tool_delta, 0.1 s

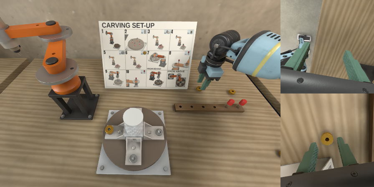R 296 423 415, 0 100 0, -1 0 -100, 40. L -480 261 51, -1 100 1, 2 -1 100, 68. Base. Head 0 50. Camera 468, 0 77 64, 100 0 0

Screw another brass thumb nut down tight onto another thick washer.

R501500517500500499500 L500500500 E501500
